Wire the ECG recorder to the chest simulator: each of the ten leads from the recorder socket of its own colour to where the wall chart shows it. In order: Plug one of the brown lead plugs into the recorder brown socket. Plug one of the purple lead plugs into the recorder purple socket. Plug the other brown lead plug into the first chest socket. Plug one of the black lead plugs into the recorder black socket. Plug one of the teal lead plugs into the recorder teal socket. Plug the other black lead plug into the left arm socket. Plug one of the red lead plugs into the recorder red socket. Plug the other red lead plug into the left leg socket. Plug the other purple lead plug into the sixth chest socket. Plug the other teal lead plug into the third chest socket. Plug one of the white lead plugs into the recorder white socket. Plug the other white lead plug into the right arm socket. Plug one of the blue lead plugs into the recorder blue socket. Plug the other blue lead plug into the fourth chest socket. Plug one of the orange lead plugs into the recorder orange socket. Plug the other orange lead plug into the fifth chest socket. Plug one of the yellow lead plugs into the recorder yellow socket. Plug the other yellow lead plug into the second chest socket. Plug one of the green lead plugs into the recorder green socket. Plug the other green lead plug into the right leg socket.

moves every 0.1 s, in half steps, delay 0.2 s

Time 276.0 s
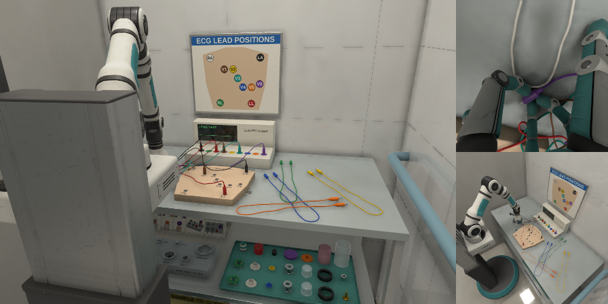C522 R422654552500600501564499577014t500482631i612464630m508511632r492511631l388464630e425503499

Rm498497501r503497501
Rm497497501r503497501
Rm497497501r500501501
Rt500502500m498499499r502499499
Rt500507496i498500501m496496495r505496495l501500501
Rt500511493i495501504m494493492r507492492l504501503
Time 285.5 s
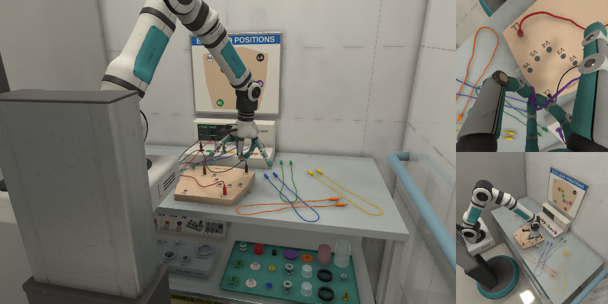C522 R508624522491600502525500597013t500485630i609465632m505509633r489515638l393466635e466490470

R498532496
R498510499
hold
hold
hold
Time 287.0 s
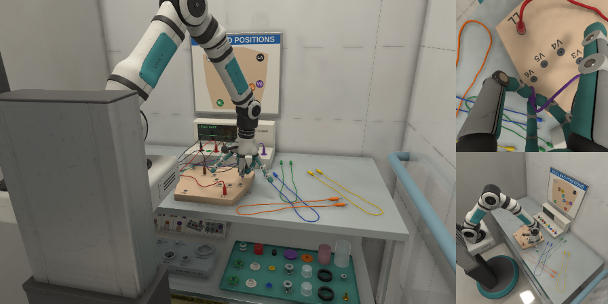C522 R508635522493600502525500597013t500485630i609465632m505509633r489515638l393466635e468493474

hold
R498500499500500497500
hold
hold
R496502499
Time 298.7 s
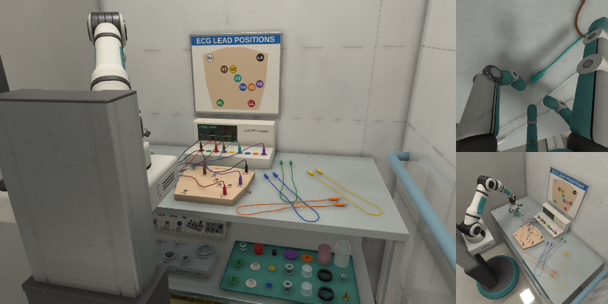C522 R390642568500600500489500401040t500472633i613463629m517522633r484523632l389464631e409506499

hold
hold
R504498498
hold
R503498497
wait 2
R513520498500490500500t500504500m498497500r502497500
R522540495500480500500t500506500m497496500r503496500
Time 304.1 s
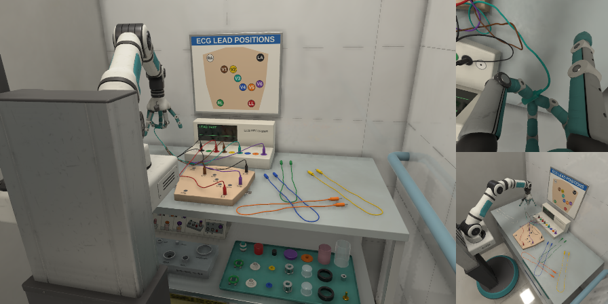C522 R419611607495600502444496583009t500488630i600468640m507511631r493511631l411471645e427518510

R553492570525568535500
R556494567529564533500
R557496562529558528500
R553500546521538515500
R543502529512518508500
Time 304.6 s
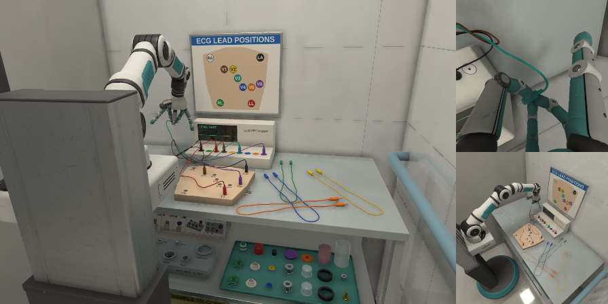C522 R433610627475592530509472595009t500488630i600468640m507511631r493511631l411471645e438522511

R526500512
R510498501
hold
R500498497
hold
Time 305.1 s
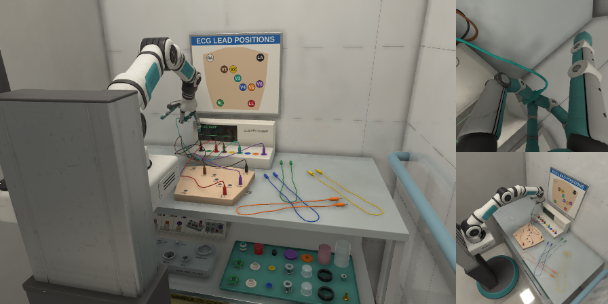C522 R440611633475588539523466591009t500488630i600468640m507511631r493511631l411471645e441524512

hold
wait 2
Ri504499497r498503503l495499497
Rr497504499l491497495
Rr497504499l490497494
Ri504499497m496491493r494506505l490497494
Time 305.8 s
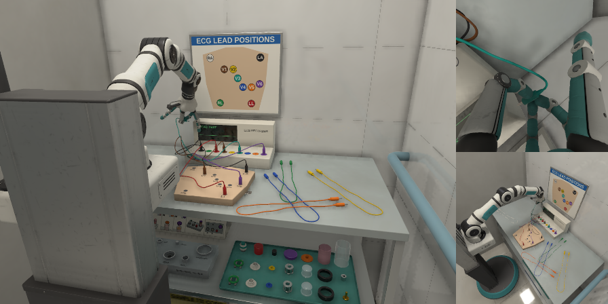C522 R440611633475588539523466591010t500488630i601467640m506511632r493512632l409471644e441524512

Rt500507494r499499502l491497494
Rr501497501l492497494
Ri504498497r503496501l494498495
Rl494498495
Ri504498497m497490493r503497501l494498495
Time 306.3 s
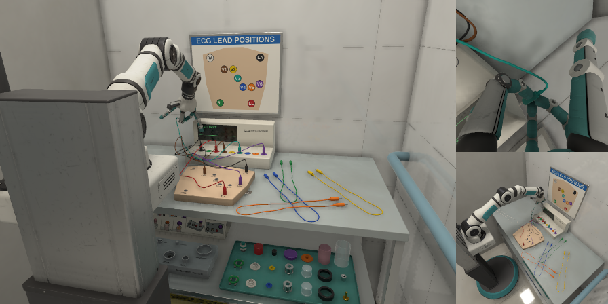C522 R440611633475588539522466591012t500489630i603467638m506512632r490515634l395466635e441524512

hold
hold
R512500492
R520502489
R523500488500502497500
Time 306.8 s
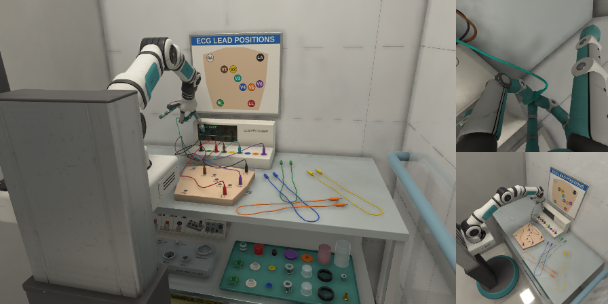C522 R440611633475588539522466591011t500489630i606465635m506512632r492514636l389464630e441524512

R519496490498504493500
R513492490498504490500
R508490491496504489500i504499497r497502503
R509488492498504487500r496502504
R511488494498506487500r494503504
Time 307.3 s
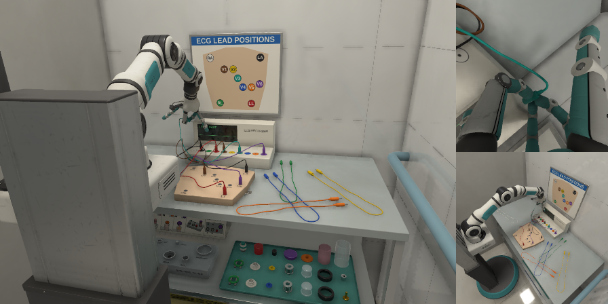C522 R445611631480590539523466591011t500489630i606465635m506511632r492514636l388464630e441522510

R511488494498506487500i504499497r494502503
R509490492496504486500i503499497r495502503
R509490492496504486500i503499497m497492495r498502503
R509490492495506488500i504499497r501501501
R512492492496506489500
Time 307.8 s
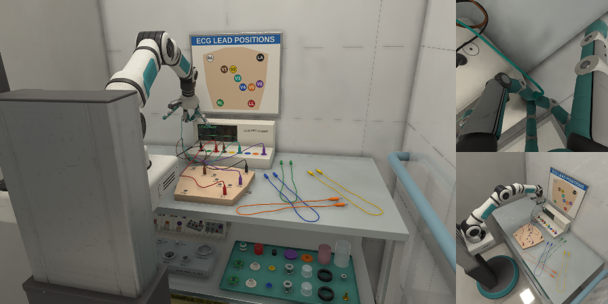C522 R447609630493593537522465591016t500489630i610464632m507511632r485517642l388464630e439519510

R514494493498504487500
R512494495496504486500
R512494495496506486500
R515496495
R518496492498502496500
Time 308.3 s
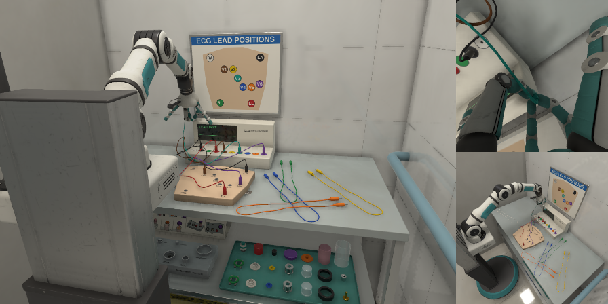C522 R450607629505594534522466591016t500489630i614463628m508512633r486518642l388464630e437519510

R512490486
R501486477
R494480452
R491478424499502502500
R496484394493506505500
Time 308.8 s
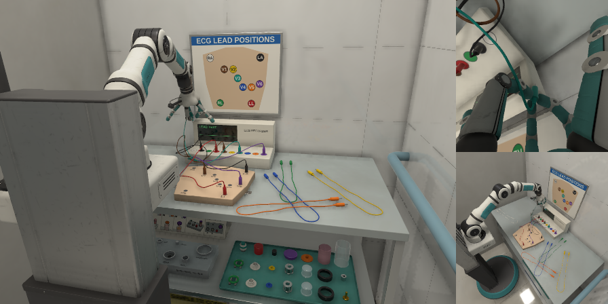C522 R452606625509594533523466591017t500489630i614463628m508512633r486518642l388464630e436513506

R503498376489510506500
R513506369486510507500
R518508368485510508500
R530508367487510510500
R540506371487510510500
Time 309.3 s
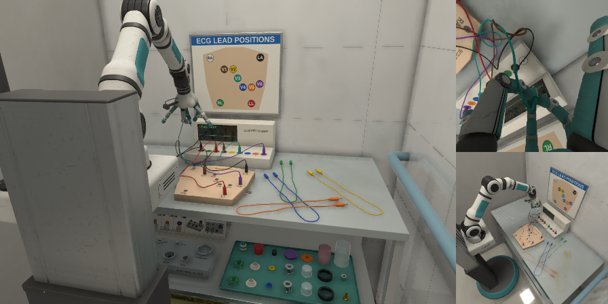C522 R453604595507596526530474592016t500490630i614463628m508513633r486518642l388464630e437493489

R553506374487510510500
R562506382487510510500
R568504387487510510500
R570502388487510510500
R570506388487510510500
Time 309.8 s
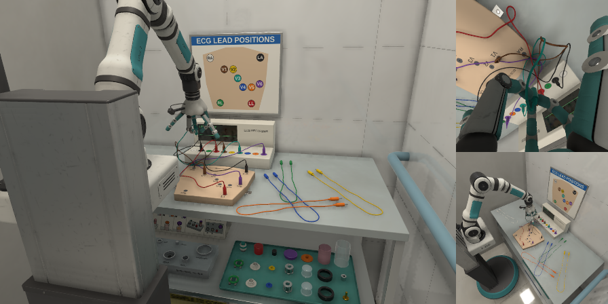C522 R465606562500599515540486591016t500490630i614463628m508513633r486518642l388464630e442483473

R567516394488510508500
R556542416489508506500
R542570441493504505500
R525588468496502502500
R512590486
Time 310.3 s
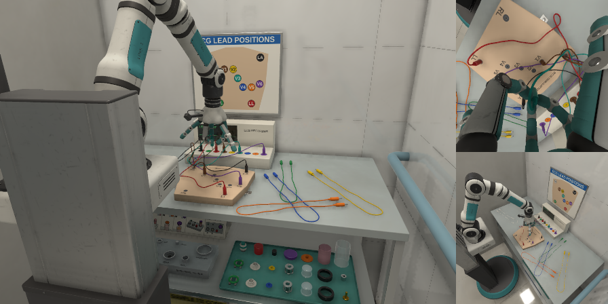C522 R482613536493600505548498588016t500490629i614463628m508513633r486518642l388464630e450483469

R505580494
R503562497500500500500
R501532498
hold
hold
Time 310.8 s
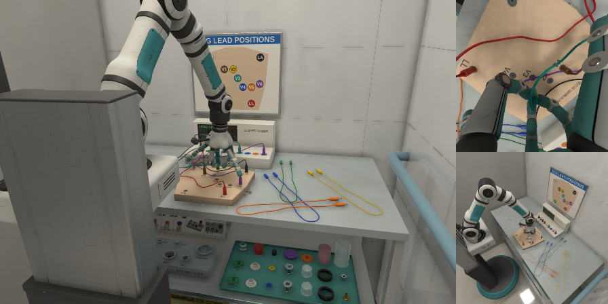C522 R484634534493600504548500587016t500490629i614463628m507513633r486518642l388464630e457491478

hold
hold
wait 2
R498500499
hold
hold
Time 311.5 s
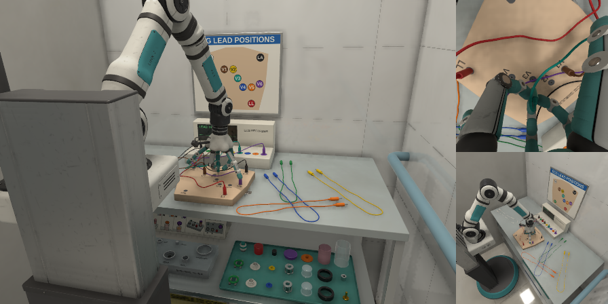C522 R484634534493600504549500587016t500490629i614463628m507513633r486518642l388464630e457491478

hold
R503504497500500497500
R503508497498500496500
R503506497498500496500
hold
hold
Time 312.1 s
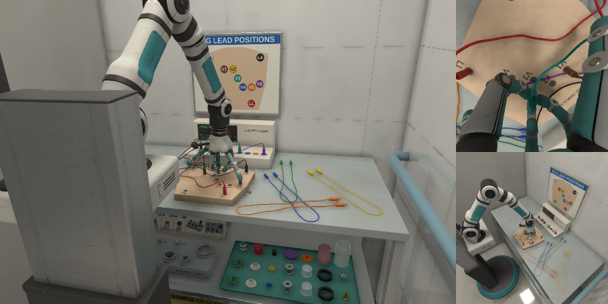C522 R485636534495600503549500587016t500490629i614463628m507513633r486518642l388464630e457491479

hold
hold
R496504499
R491510498
R490512497
R491510498
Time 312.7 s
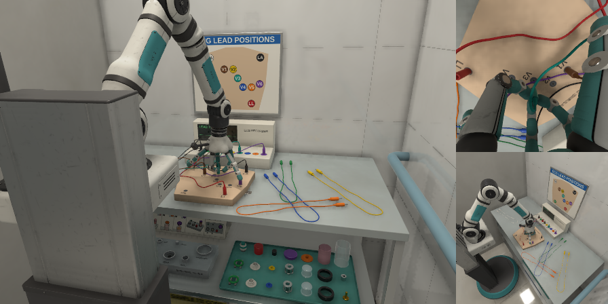C522 R484637534495600503549499587016t500490629i614463628m507513633r486518642l388464630e457492480

R494508498
R497506497
R500506497
R500506497
R503506497
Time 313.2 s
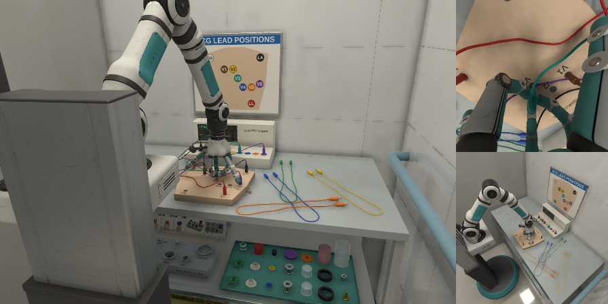C522 R483639534495600503549499587016t500490629i614463628m508513633r486518642l388464630e457493481

R503506497
R501506498
hold
hold
hold
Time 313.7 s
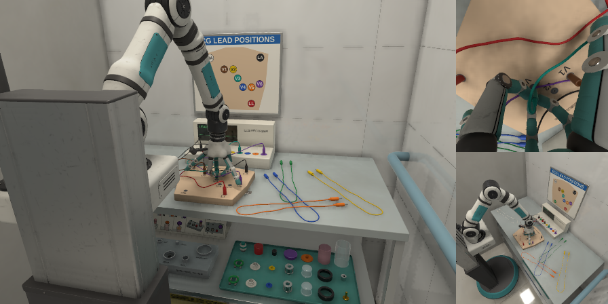C522 R483641534495600503549499587016t500490629i614463628m507513633r486518642l388464630e458494482

R501500498498500499500
R501502498495500496500
R503504497497500495500
R503506497497500495500
R504508495498500496500
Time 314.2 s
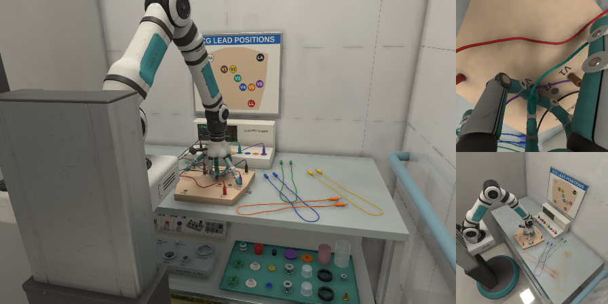C522 R483641534498600501548500587016t500490629i614463628m507513633r486518642l388464630e457494483

R504508495498500496500
hold
hold
R501506498t500496504i499500501m501498500r506493490l499500499
R500504497t500491505m503501500r503497492
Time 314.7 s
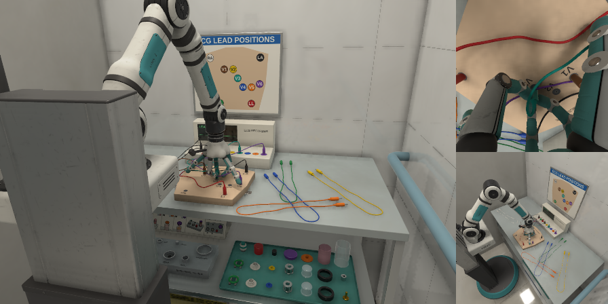C522 R484642533500600500548500588016t500490629i614463628m508513633r486518642l388464630e457494483

R500494497t500490505m504502500r503497492
R498480499t500492503r500501497
R496472499t500499500
R496472499m500501500l500500501
R498480499t500503499m499500500
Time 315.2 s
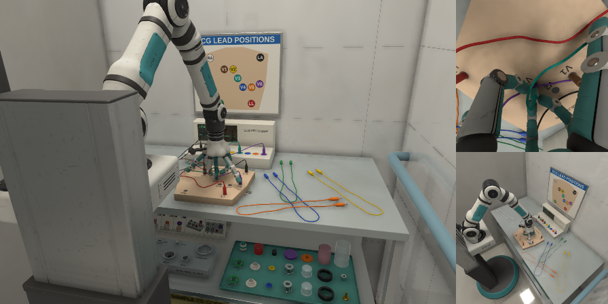C522 R483639533500600500548500587022t500480634i613463629m511515633r490514633l388464629e456493482

R501492498
Rl501500500
hold
Rt500502500m499499500r501498500
Rt500505500m497496500r503496500
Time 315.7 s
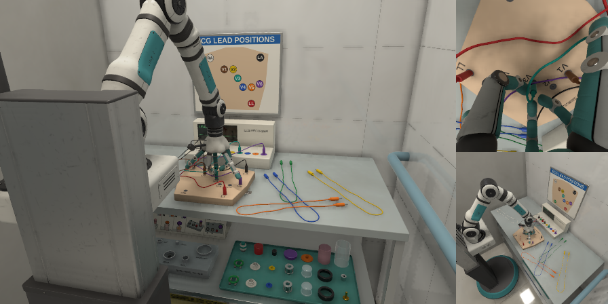C522 R483637534500600500548500587020t500482633i613463629m511515633r490514633l389464631e455491481

Rt500505500r503496500
Rt500505500m497496500r503496500
Rt500506500m497496500r503495500
Rt500506500m497496500r503495500
Rt500506499m497496499r503495499
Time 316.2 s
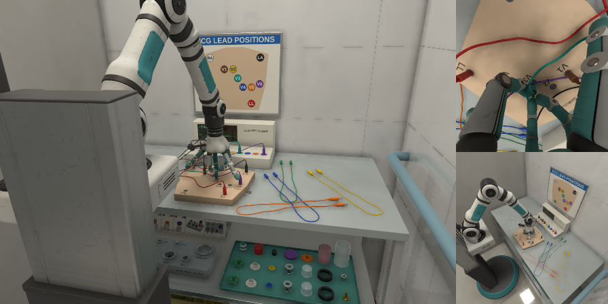C522 R483637534500600500548500587008t500489633i613463629m507510633r493510633l391465633e455491481

Rt500500499m499499499r505495501
Rr505495501
Rt500504497i499500501m497496497r503498497l496499496
Rt500510493i495502504m494493494r504496492l499500499
R500502497t500513490i494502505m493490491r505494489l502501502
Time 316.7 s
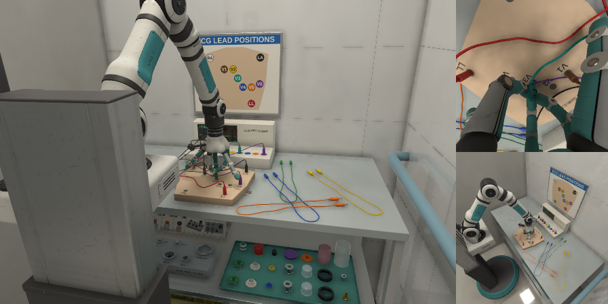C522 R483636534500600500548500587001t500491633i613463629m507509634r496504635l391465633e455491481

R500506497t500513490i494502505m492489491r506493491l505501504
R498512499i494502505l505501504
R498514499t500514489i494502505m492488489r506491491l505501503
R500518497t500515487i494502504m491487488r507490490l504501503
R500522497i494502504m491486487r508490489l503501502
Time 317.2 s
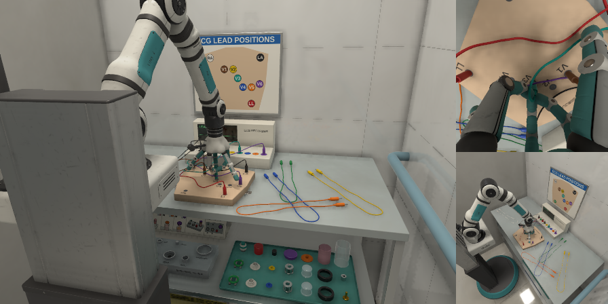C522 R483637534500600500548500587001t500492633i604466636m507510634r496505632l397466638e455492481

R500520497i494502504l504502503
R498520496i493502504l502501501
Ri493502504l502501501
Ri493502504l502500501
R500516497i494502503l503501502
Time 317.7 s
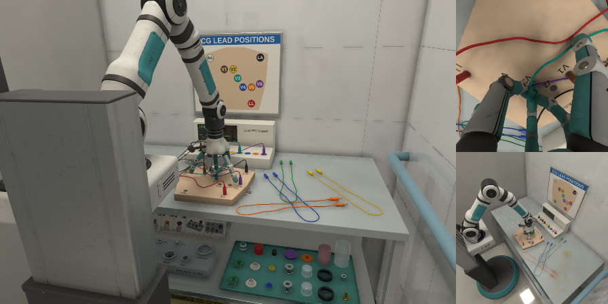C522 R483638534500600501548499587002t500492633i595469642m507510633r496505632l402468641e455492482

R500512497
R500508497
R500506497
hold
hold
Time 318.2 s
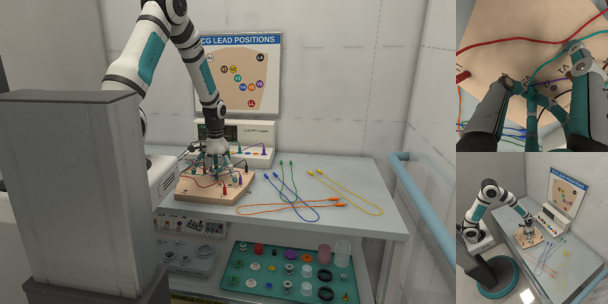C522 R483638534500600500548500587001t500492633i589471645m507510634r496505632l405469643e455492482

R501498498
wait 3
Rt500515486
Rt500511489i503499499m493489489r506492491l497499498
Rt500501495i511496494m498497494r499501496l491497494
Rt500490500i518494489m504504498r493509501l488496491
Rt500487501i516495489m505506499r492511501l489497492
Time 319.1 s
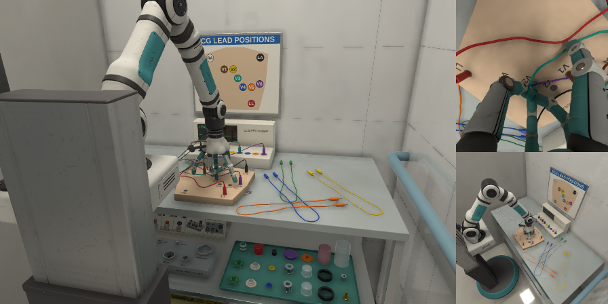C522 R483638534500600500548500587001t500492633i591470644m507510634r496505632l404469642e455492482

Rt500487501i512496491m506508501r493511502l492497493
Rt500494500i508497493m503505501r496505501l492498493
Rt500499500m501502501l495498495
Rt500501500i503499497
R498490499
